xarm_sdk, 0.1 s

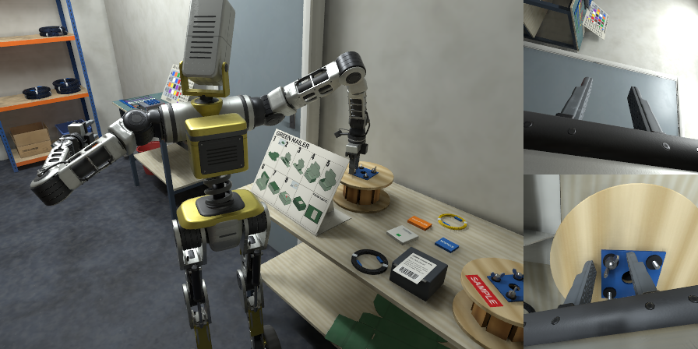R 35 -580 943, 0 -1 -100, 64 -77 0, 43. L 419 394 1129, 91 -41 0, 0 0 100, 50. Base. Camera -1119 223 1620, 84 -29 -46, -34 -94 -2
right.set_servo_cartesian([34.5, -580.1, 942.9, 179.8, 0.2, 39.6])
right.set_gripper_position(334)
left.set_servo_cartesian([418.5, 393.7, 1128.6, 90.1, 0.0, 66.0])
left.set_gripper_position(385)
base.move(0.0, 0.0, 0.0)

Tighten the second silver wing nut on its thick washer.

right.set_servo_cartesian([34.6, -580.1, 942.9, 179.8, 0.2, 65.6])
left.set_servo_cartesian([418.5, 393.6, 1128.4, 90.1, 0.0, 66.1])
